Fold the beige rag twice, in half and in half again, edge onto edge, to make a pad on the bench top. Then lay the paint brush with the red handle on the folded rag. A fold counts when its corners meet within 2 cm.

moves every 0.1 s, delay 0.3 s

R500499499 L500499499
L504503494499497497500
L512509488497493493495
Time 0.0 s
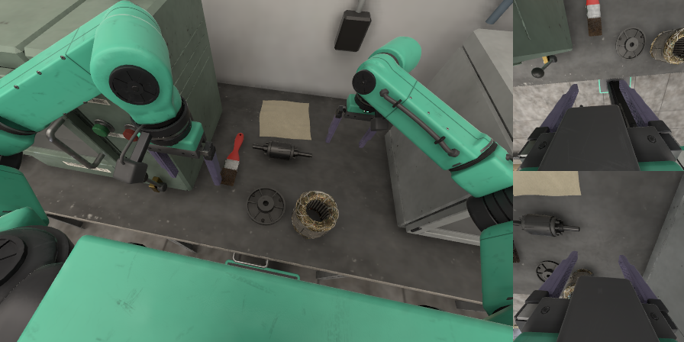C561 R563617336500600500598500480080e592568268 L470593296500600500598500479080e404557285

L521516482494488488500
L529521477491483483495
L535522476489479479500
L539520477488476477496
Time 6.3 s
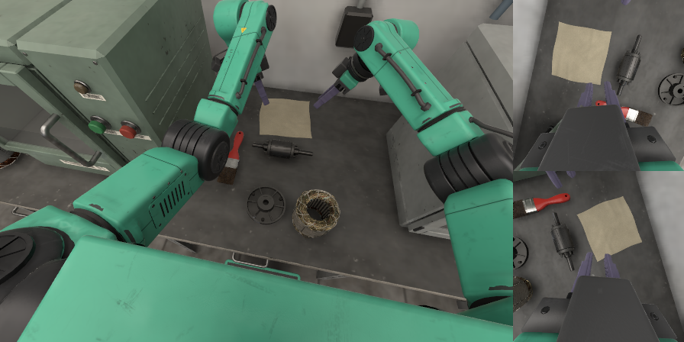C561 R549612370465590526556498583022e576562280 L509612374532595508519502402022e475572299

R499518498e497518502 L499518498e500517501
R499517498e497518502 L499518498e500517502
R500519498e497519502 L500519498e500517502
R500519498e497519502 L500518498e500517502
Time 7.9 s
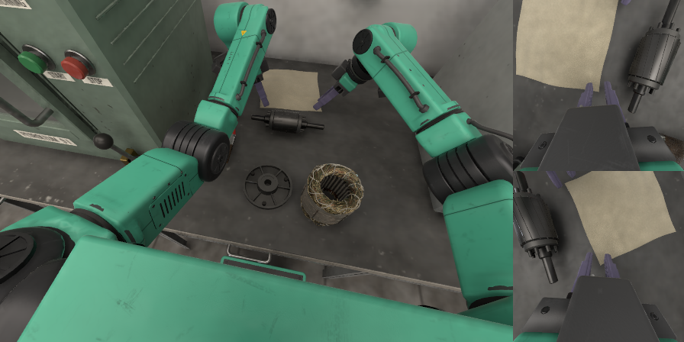C561 R549613370464590526556498583022e576563280 L509614374532595508519502402022e475572298

hold
hold
hold
hold
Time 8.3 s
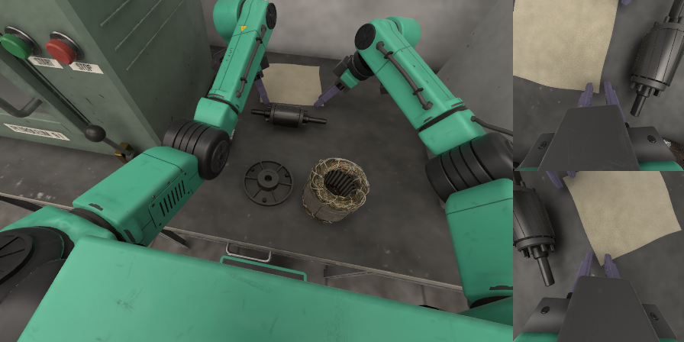C561 R549611370464590526556498583022e577563280 L509611374532595508519502402022e475573299

R499500499 L499501499
R498501500 L498502499
R498502500 L497503499
R498503499 L498503499
R499504499 L499503498
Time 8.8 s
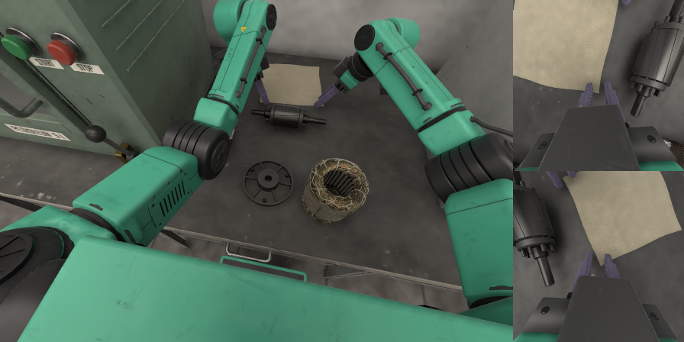C561 R549612370464590526556498583022e576563280 L509612374532595508519502402022e475572299

R500503499 L499502498
R500503498 L499502498
R500503498 L499502499
hold
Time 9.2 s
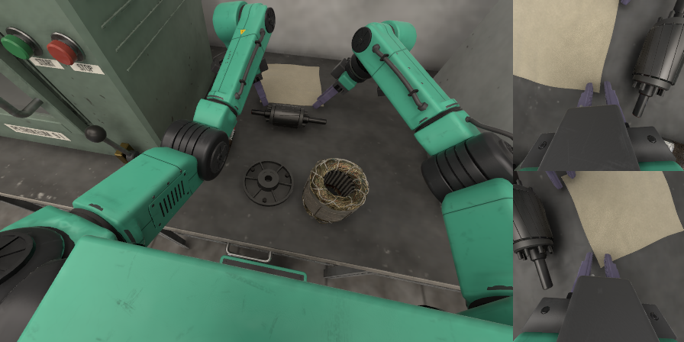C561 R548613371464590526556498583022e575563280 L508614374532595508519502402022e475573299

L500502499
R500504499 L499503500
R501504500499500500493 L499503501499500500493
R502504501 L499503502
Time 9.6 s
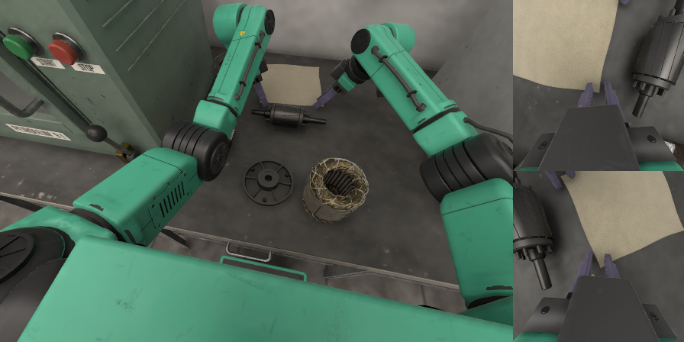C561 R548614371464590527556498583022e575564281 L508614375532594509519502402022e475573299

R502504502499500500487 L499503503500500500492
R502504502 L499503503
R502503502499500500495 L499503503499499500493
R502503503 L498503503
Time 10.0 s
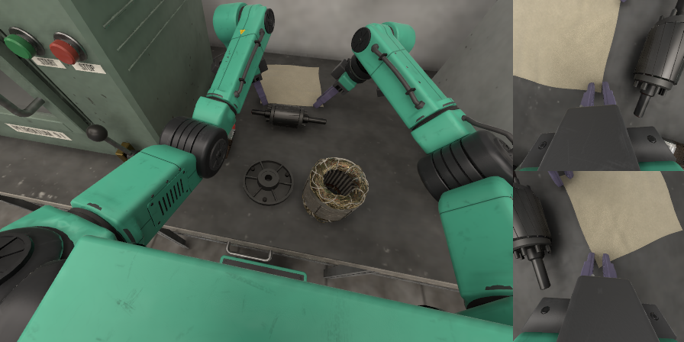C560 R549614372464590526556498583008e574563282 L508614376532594508519502402007e475572300

R502504502 L498504502500500501500
hold
L499504501
hold
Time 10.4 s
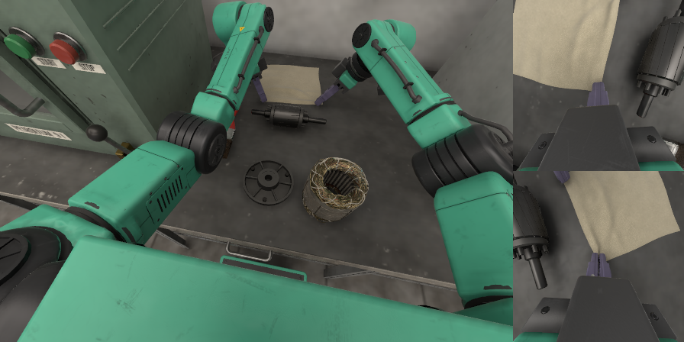C560 R549614373464589526555499583002e572562283 L508614377532594508520502402000e474570301

hold
L499503500
L499500500498500500500
L499497500497500500522
L501497499498500500500
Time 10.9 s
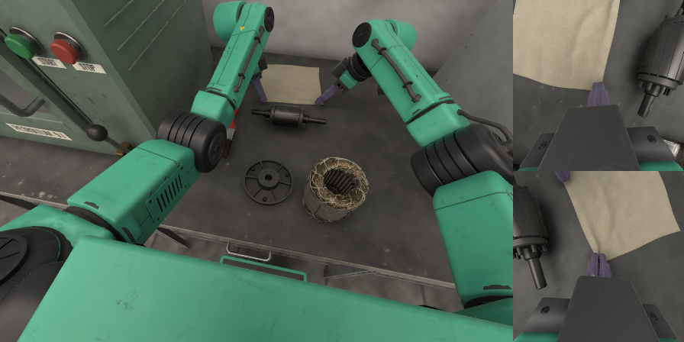C560 R550614374464589526555498583002e571562284 L508614378532594508519502402000e475569302

L503499497
hold
L501500499
hold
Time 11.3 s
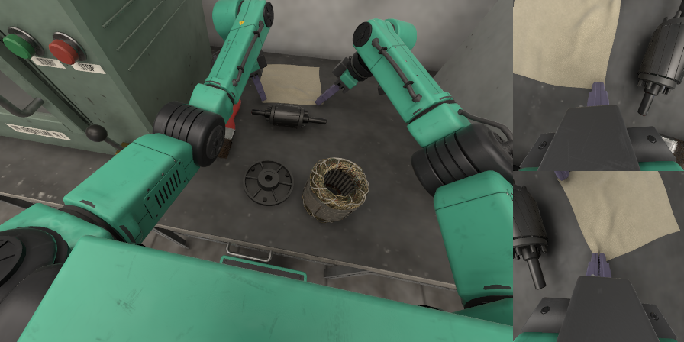C561 R550613373464590526555499583002e572561283 L508613377532595506519499402003e474566302

hold
hold
hold
hold
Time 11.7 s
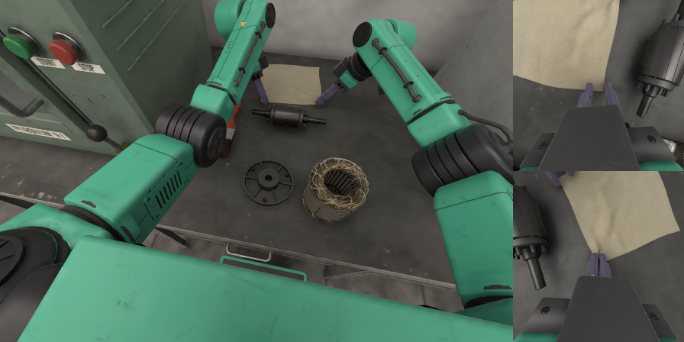C561 R550613373464590526555498583002e572561283 L509613377532595506519499402022e475566302

L501500499
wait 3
L500500499
L502502497
L502504497
L501505498
L500505498
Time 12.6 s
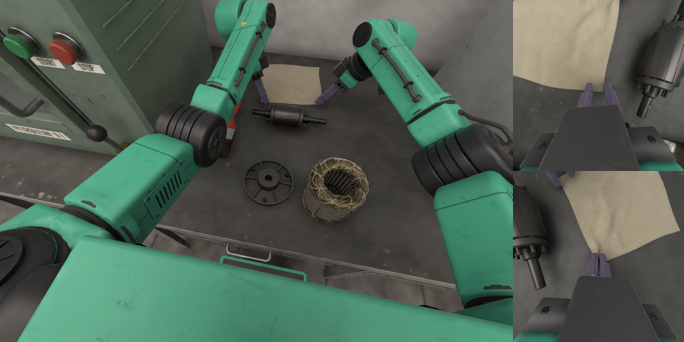C561 R550613373464590526555498583002e572561283 L509613377532595506519499402022e475566302

hold
hold
hold
L500504499
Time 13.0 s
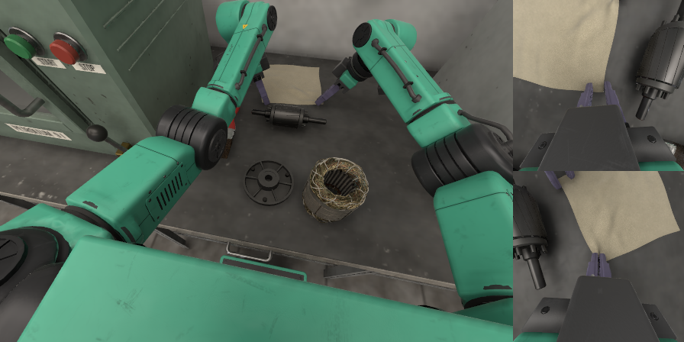C560 R550614374464589526555498583002e572562283 L510614377532595506519500402022e475568302

L500504500
L500504501499500500493
L499504501
L499504502499500500490
L499503501499500500493
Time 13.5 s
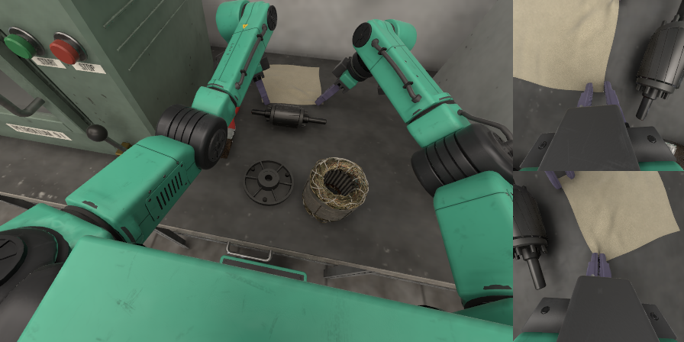C560 R550614374464589526555498583002e572562283 L510614377532595506519500402022e475567302

L499503501499500500494
L499503501
L499503500500500500500
hold
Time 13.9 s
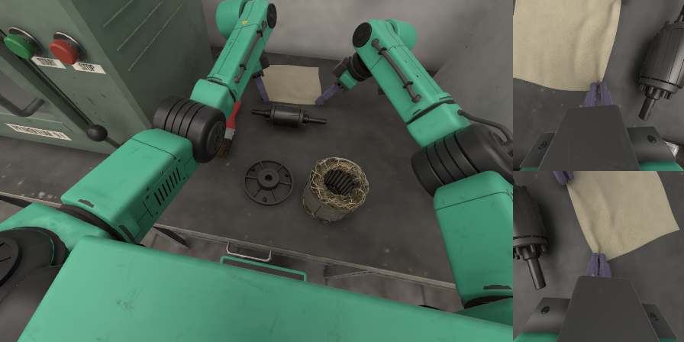C560 R550614374464589526555498583002e572562283 L509614378532595506519500402006e475564303

hold
hold
R500492498501498496500 L499492498505504500500
R500481496502496492500 L499481497511508500500
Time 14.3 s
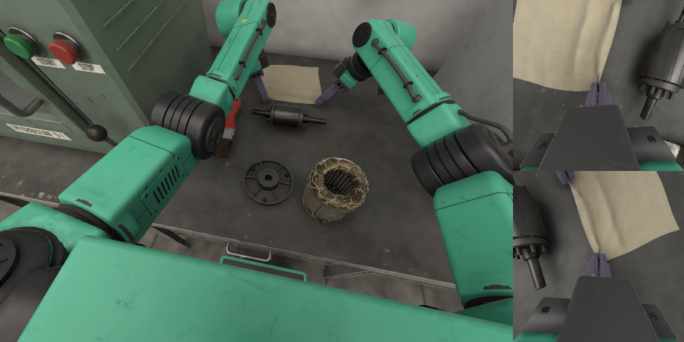C560 R550614374464589526555498583002e571562283 L509614379532595506519499402003e475562303

R499472493503495491500 L499473494515510500500
R498469489503494491500 L498471491516510501500
R498471485503494491500 L498472487515510501500
R498476483503494492500 L498475485514510500500e496522489
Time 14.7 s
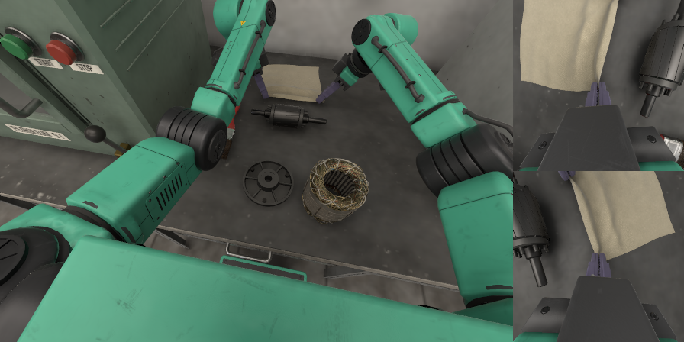C561 R550610372468591526553494585002e573561281 L509610378533594511514507401003e475570299

R497479480502495493500 L498478483513510500500e491521490
R497480479502495493500 L497479481511509500500e492518491
R497482480501496494500 L497481482510508500500
R498485483501497496500 L498485485508506500500
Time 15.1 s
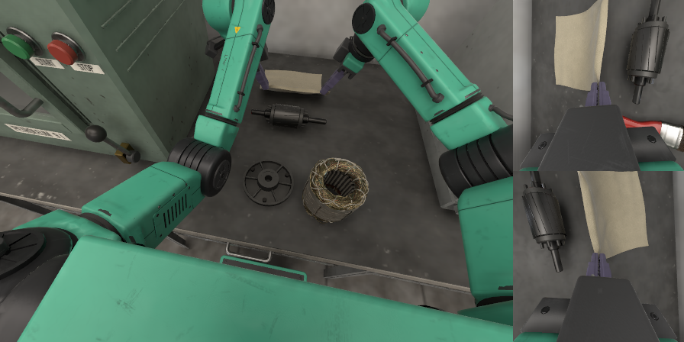C561 R549598367478593528544484588002e579559279 L509599374535589528500530405003e475582294

R498491490500498498500 L499492491504504500500
hold
hold
L499499500
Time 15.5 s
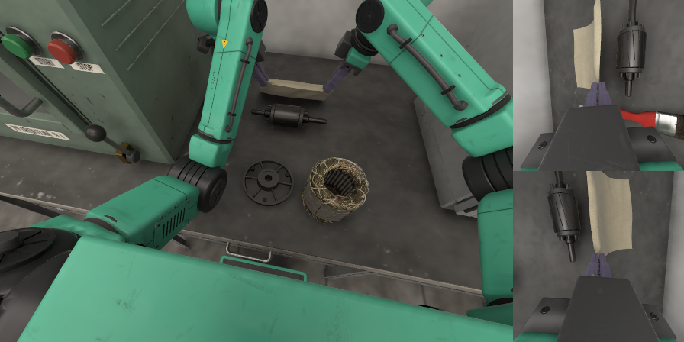C561 R548591360485594530537477590002e585557276 L508591367539584537490544411003e473589290

R500499498
hold
hold
L499498499
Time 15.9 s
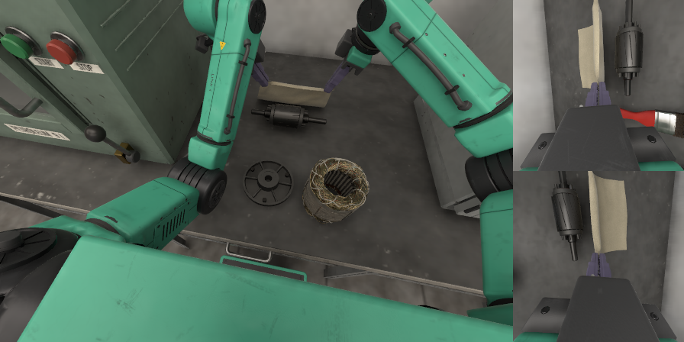C561 R547590359485594529536478591002e585557276 L508590366540584537488545411003e472589290

hold
hold
hold
hold
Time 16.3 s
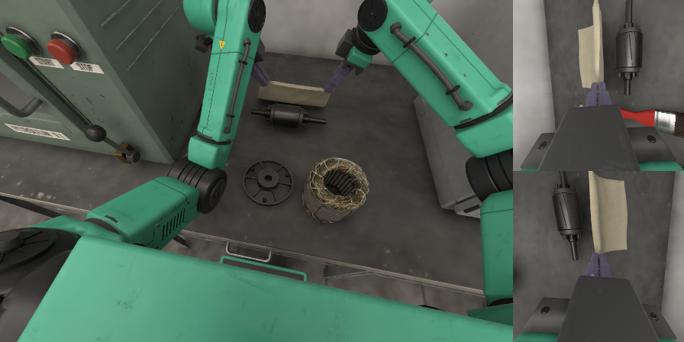C561 R547590359485594529536478591002e585557276 L508590366540584537488545411003e472589290

R500504508504497499500 L500505506501500501500
R501509516508494498500 L501511514502501502500
R502512520509493497500 L501513519503501503500
R502513521509493497500 L500514519503501503500
R501514520510494498500 L500514519503502502500
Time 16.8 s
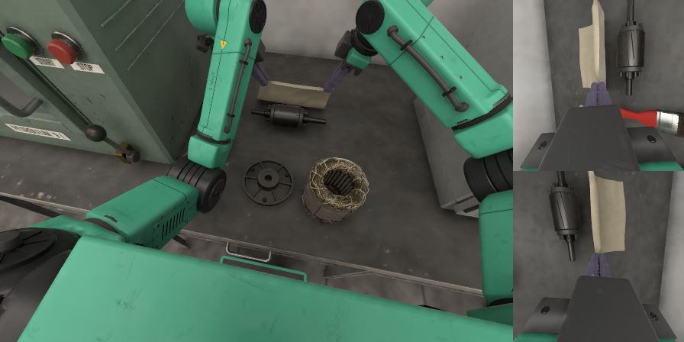C561 R548591361484593532533474591002e585558276 L508591368539584537487545412003e472588290

R501513519510494498500 L500513519503502502500
R502514519509494498500 L501513518502501502500
R502515519509494498500 L501515518502501502500
R503515518508495498500 L501515518503501502500
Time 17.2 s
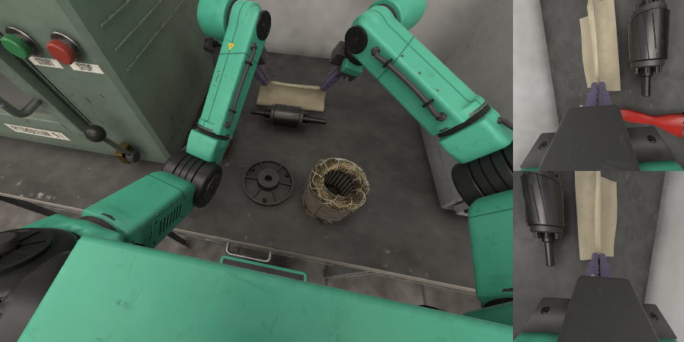C561 R548597370484589542523462589002e584561276 L509598377537584539483548414003e470587292

R503515517507495498500 L501514517
R503513516506496499500 L501513515502501501500
R502510513505498499500 L501511513
R502506507503499499500 L500506508
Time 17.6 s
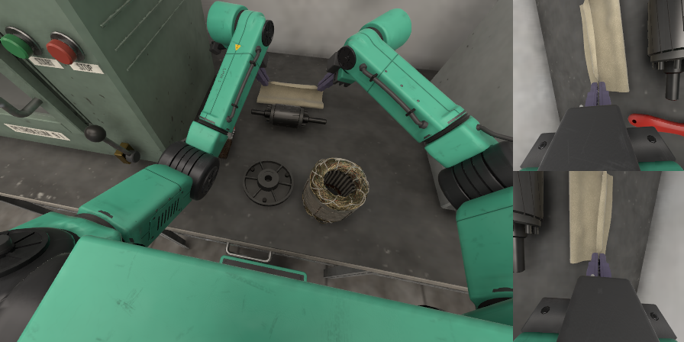C561 R550604378483585550515452586002e581564277 L510604385535584541480549415003e469584295

hold
hold
hold
hold
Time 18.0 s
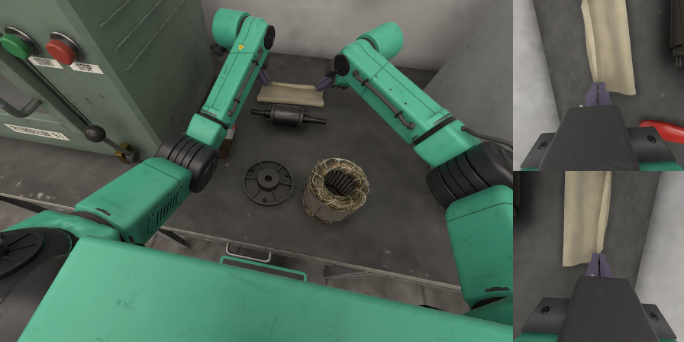C561 R550608383482582554511447584002e579566278 L510608389535584541479550416003e469581297

hold
R498491492498501500500e503494500 L498491492
R497483485496501501500e507490499 L497483485500499500500
R497480479494501501500 L497480479499499499500
R496481476494501501500 L497481477499499499500
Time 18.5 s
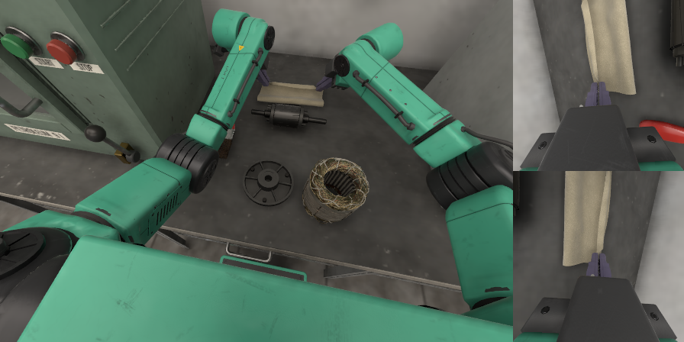C561 R550608383482582554511447584002e579566278 L510608389535584541479550416003e469581297

R495484474493501501500 L496484476499499499500
R496487473493501501500 L496486475499498499500
R496489475494501501500 L497488477
R497492480495500501500 L497491482499499499500e505505495
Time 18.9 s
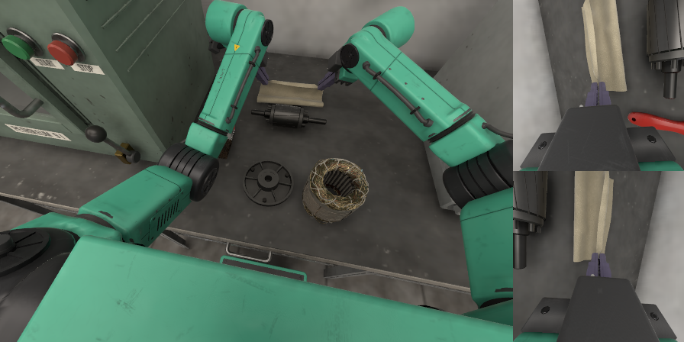C561 R549602376481585549513453587002e583563276 L509601382535584542481550416003e469585294

R499499493499500500500 L499499494499500500500
R501507506504499499500 L501508507499501501500
R501511513505499499500 L502511514500502501500
R501512514505499499500 L501512515501501501500
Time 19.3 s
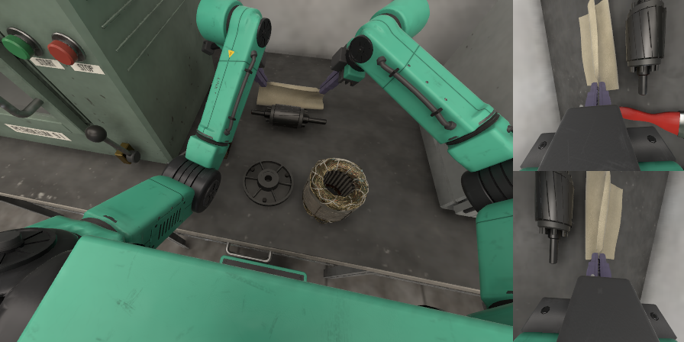C561 R547597366481589542515460591002e587562274 L507596373536583542484550415003e470589291

R501511513505499499500 L501512514501501501500
R502511512505499499500 L502512513501501501500
R502511512505500500500 L502512513
R502511512504500500500 L502512513501501501500
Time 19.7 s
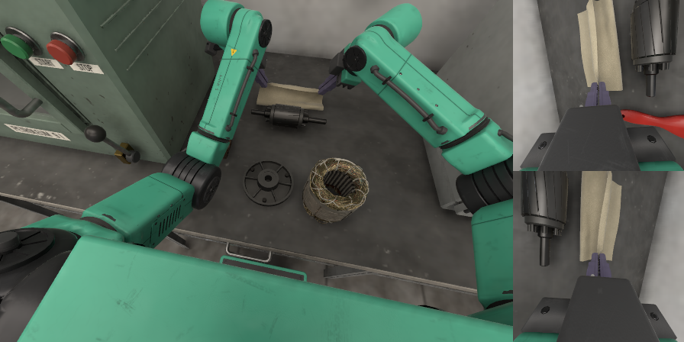C561 R548601370481586547514455588002e586564274 L508601378535584541482549415003e469588292

R502510511504499499500 L501511513
R502508509 L501509511
R501504504 L500504506501500500500
R500501500501500500500
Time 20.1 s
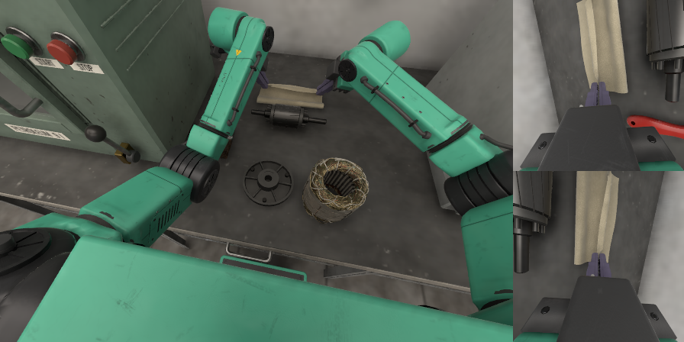C561 R549606376481583552513450585002e584566275 L509606384535584541480549415003e469585294

hold
hold
R500500502 L500502502
R501502505 L500504504
